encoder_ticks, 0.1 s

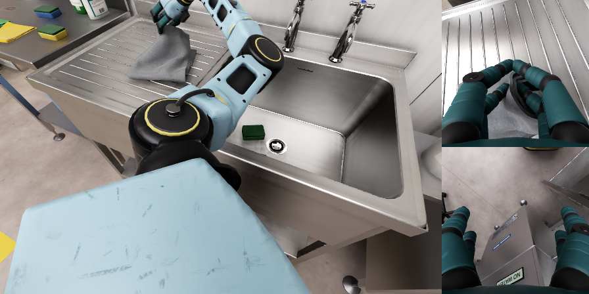R joints 144 54 -126 110 -59 91 136, 418 -242 1033, 0 0 -100, 0 100 0, 112, tips 19 -66 131, 19 66 131, -19 66 131, -19 -66 131. L joints 79 34 71 73 83 69 -72, 138 819 1018, -50 55 -67, 82 55 -16, 0, tips 19 2 132, 19 -8 133, -19 -14 132, -19 6 132. Torso joints 611. Camera 78 71 1303, 20 56 -80, 94 -34 0
3691,2663,612,3299,1374,3082,3597,112,19,-66,131,19,66,131,-19,66,131,-19,-66,131,2944,2434,2857,2877,2997,2832,1231,0,19,2,132,19,-8,133,-19,-14,132,-19,6,132,611

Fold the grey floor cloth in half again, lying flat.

3691,2664,612,3299,1374,3082,3597,112,19,-66,131,19,66,131,-19,66,131,-19,-66,131,2960,2394,2858,2942,3009,2844,1217,0,19,-15,122,19,18,118,-19,12,119,-19,-19,117,611
